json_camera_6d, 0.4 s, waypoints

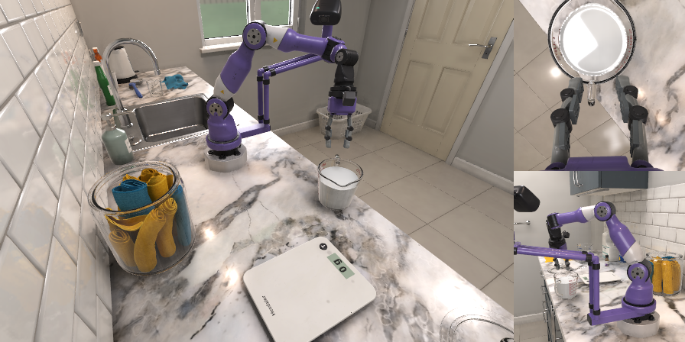R 215 -76 679, -2 96 28, -100 -4 9, 35. Camera 498, -3 -82 -58
{"arm": {"position": [0.215, -0.076, 0.679], "rotation": [-0.096, 0.277, -0.956, -0.995, -0.041, 0.088], "gripper": 0.035}}

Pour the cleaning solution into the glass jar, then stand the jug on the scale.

{"arm": {"position": [0.231, -0.074, 0.718], "rotation": [-0.152, 0.181, -0.972, -0.987, -0.069, 0.142], "gripper": 0.035}}
